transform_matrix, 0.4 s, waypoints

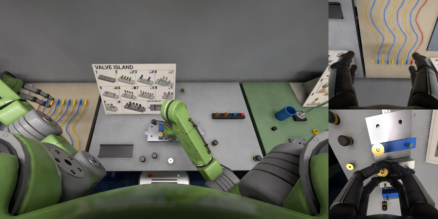R 314 -32 84, 0 0 -100, 99 -13 0, 0, tips 20 -2 146, 18 5 145, -18 7 147, -18 -2 145. L 402 576 252, 0 0 -100, 0 100 0, 126, tips 18 74 147, 18 -74 147, -18 -74 147, -18 74 147. Base. Head 0 62. Camera 97 1 757, 47 0 -88, 0 -100 0
right matrix: 0.130 0.991 -0.002 0.314 0.991 -0.130 0.003 -0.032 0.002 -0.002 -1.000 0.084; gripper: 0.000; thumb: 0.020 -0.002 0.146; index: 0.018 0.005 0.145; middle: -0.018 0.007 0.147; ring: -0.018 -0.002 0.145
left matrix: -1.000 0.001 -0.001 0.402 0.001 1.000 0.001 0.576 0.001 0.001 -1.000 0.252; gripper: 0.126; thumb: 0.018 0.074 0.147; index: 0.018 -0.074 0.147; middle: -0.018 -0.074 0.147; ring: -0.018 0.074 0.147
base: 0.000 0.000 0.000
head: 0.001 1.082

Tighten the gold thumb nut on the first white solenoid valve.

right matrix: 0.010 1.000 -0.003 0.313 1.000 -0.010 0.000 -0.031 0.000 -0.003 -1.000 0.089; gripper: 0.012; thumb: 0.019 -0.016 0.147; index: 0.018 0.016 0.146; middle: -0.018 0.016 0.147; ring: -0.018 -0.016 0.147
left matrix: -1.000 0.001 0.000 0.402 0.001 1.000 0.001 0.576 0.000 0.001 -1.000 0.252
head: 0.000 1.081
